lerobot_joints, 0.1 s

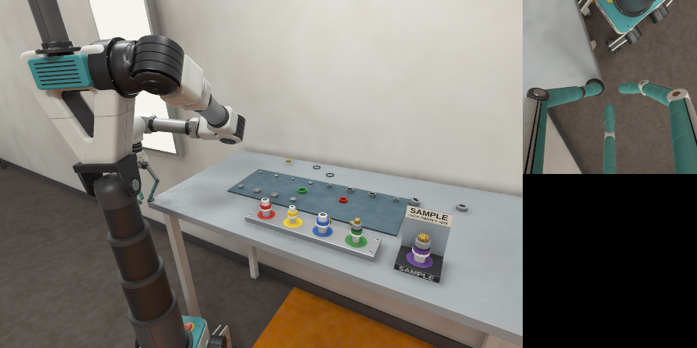R joints 51 14 -85 109 -126 93 160, 270 118 13, -2 7 -100, -35 93 7, 28, tips 0 -20 199, 18 11 199, -18 10 199. Torso joints 506. Base. Camera -648 -550 561, 89 18 -42, 16 -98 -8
{"j1.pos": 51.0, "j2.pos": 13.7, "j3.pos": -84.5, "j4.pos": 108.6, "j5.pos": -126.3, "j6.pos": 93.1, "j7.pos": 160.1, "grip.pos": 16, "thumb_x.pos": 0.0, "thumb_y.pos": -20.0, "thumb_z.pos": 199.3, "index_x.pos": 18.1, "index_y.pos": 10.6, "index_z.pos": 199.4, "middle_x.pos": -17.8, "middle_y.pos": 10.0, "middle_z.pos": 199.2, "t1.pos": 505.9, "forward.pos": 0.0, "left.pos": 0.0, "turn_left.pos": 0.0}

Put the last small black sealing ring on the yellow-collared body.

{"j1.pos": 51.2, "j2.pos": 13.7, "j3.pos": -84.3, "j4.pos": 108.8, "j5.pos": -126.1, "j6.pos": 93.3, "j7.pos": 160.1, "grip.pos": 16, "thumb_x.pos": 0.0, "thumb_y.pos": -19.7, "thumb_z.pos": 199.2, "index_x.pos": 18.1, "index_y.pos": 10.5, "index_z.pos": 199.5, "middle_x.pos": -18.0, "middle_y.pos": 10.0, "middle_z.pos": 199.2, "t1.pos": 505.9, "forward.pos": 0.0, "left.pos": 0.1, "turn_left.pos": 0.0}
